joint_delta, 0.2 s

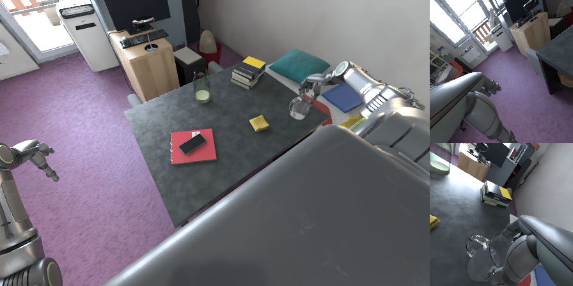R joints 4 66 44 91 -44 -36, 457 -903 909, 0 1 -100, 96 -29 0, 70, tips 18 10 148, 25 98 149, 4 98 149, -15 93 145, -33 95 130. L joints 30 12 94 9 -86 9, 729 264 982, 0 0 -100, -100 0 0, 114, tips 18 13 147, 25 -124 148, 5 -124 149, -15 -125 145, -33 -123 122. Torso joints 875. Camera 114 -46 1592, 46 -33 -83, -58 -81 0

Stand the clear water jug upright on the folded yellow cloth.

R471529552502500547485t502533495i499479497m500489498r500498500l500498500 L498502503502500500500
